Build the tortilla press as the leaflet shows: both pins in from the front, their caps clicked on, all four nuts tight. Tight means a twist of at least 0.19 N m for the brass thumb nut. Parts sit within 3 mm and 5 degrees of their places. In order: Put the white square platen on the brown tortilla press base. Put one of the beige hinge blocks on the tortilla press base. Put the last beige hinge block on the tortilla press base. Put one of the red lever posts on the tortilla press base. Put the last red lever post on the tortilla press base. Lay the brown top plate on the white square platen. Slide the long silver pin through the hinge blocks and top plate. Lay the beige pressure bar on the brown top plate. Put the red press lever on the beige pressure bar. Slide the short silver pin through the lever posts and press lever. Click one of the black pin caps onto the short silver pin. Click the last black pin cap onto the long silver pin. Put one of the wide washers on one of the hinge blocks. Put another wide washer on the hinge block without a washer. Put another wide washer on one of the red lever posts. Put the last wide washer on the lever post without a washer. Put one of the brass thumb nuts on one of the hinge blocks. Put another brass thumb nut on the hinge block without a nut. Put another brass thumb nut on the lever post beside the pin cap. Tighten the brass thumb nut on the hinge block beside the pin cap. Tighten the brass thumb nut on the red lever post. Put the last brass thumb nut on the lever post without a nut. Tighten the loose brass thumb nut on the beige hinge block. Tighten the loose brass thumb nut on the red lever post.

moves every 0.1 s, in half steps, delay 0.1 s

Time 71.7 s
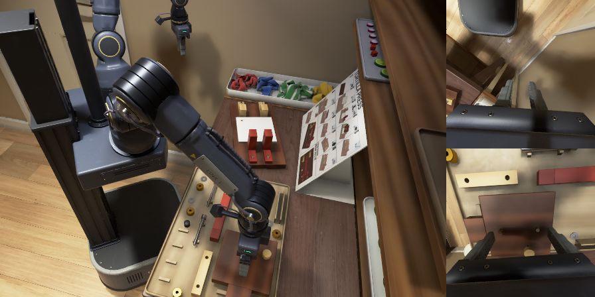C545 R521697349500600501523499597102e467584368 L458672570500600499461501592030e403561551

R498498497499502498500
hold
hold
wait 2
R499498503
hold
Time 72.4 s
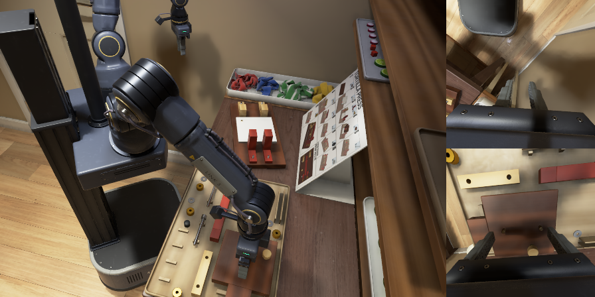C545 R521697348500600500525500597102e467585368 L458672570500600499461501592030e403561551

hold
R498498501
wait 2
R497504502
R497510502
R497520502498500501500
R499524503
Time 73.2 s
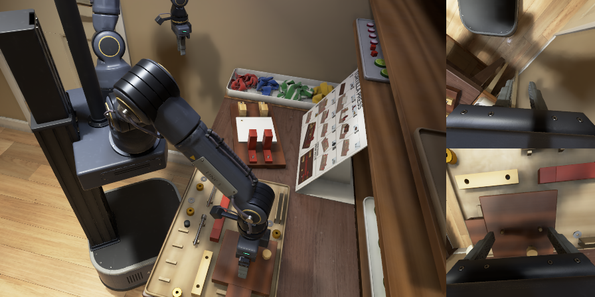C545 R521698348500600500525500597102e467585367 L458672570500600499461501592030e403561551

R499520503
R498512501
hold
hold
R497498499
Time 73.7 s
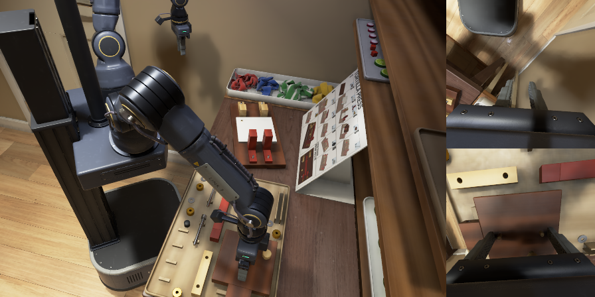C545 R521703349500600499525501597102e469587366 L458672570500600499461501592030e403561551

R497498499500500500460
R498498501500500500460
R498498501500500500460
R498498501500500500460
R498498501500500500490
R498498501500500500490
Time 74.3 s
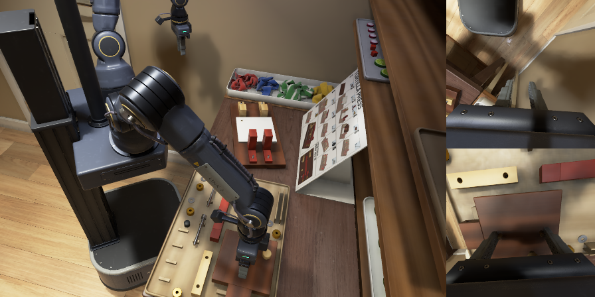C545 R521703349500600499525501597087e469587366 L458672570500600499461501592030e403561551

R498498501500500500490
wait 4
R498488501
R498474501
R497442499
R497414502
R500396512499492498500
R504396528500480500500
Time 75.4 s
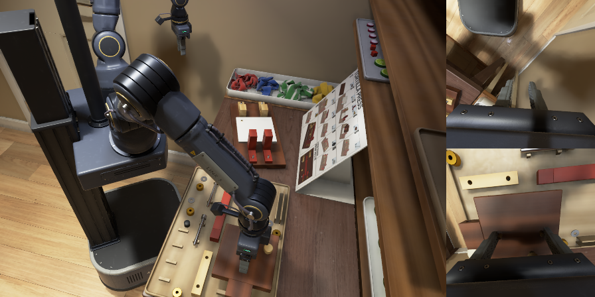C545 R521693349500600500525501597087e466582370 L458672570500600499461500592030e403561551

R505408559500458500500
R508426588500436500500
R510454610500420500500e481470534
R511478619500414500500
R512492624501410502500
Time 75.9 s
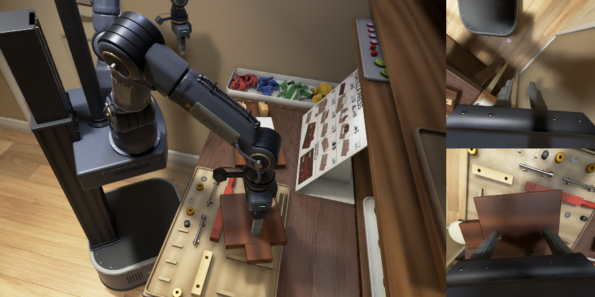C545 R523672366500600499481501598087e460570382 L458672570500600499461501592030e403561551

R514494624500410500500
R513496623502410499500
R513496625502410499500
R511496627500410500500e536522489
R513496625500410500500
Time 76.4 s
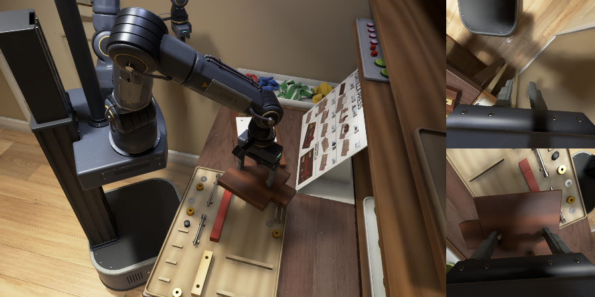C545 R527672398500600500415500553087e463570384 L458672570500600499461501592030e403561551

R512496621502412499500
R512496621502412499500
R513496623500410500500
R514496624502412499500
R513494625502412499500e591554526
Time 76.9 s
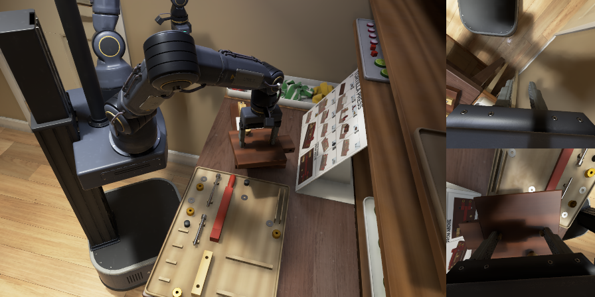C545 R531672430500600499404500473087e479579383 L458672570500600499461501592030e403561550

R511494622502412499500
R512498624502410499500
R512500621502412499500
R512498621502412499500
R510496613502418499500e563550581
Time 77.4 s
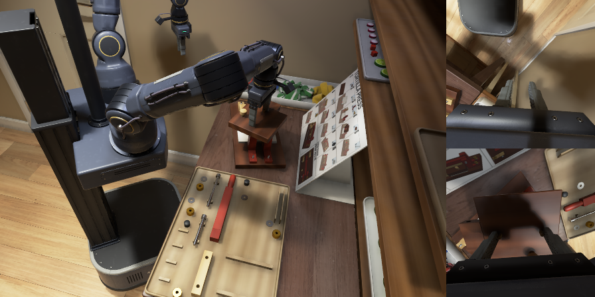C545 R535672463500600500454500411087e502593394 L458672570500600499461501592030e403561550

R506498587502436499500e545542566
R503502560502456499500
R502520532502476499500
R499542510
R499564498
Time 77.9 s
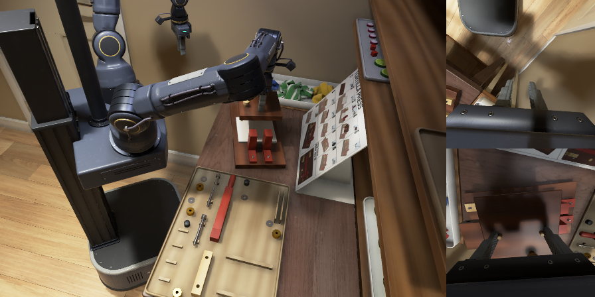C545 R537674484500600501504501400087e513602409 L458672570500600499461501592030e403561550

R498572497500500500500
R498558497e515534505
R497530499
R497508499
R499500498
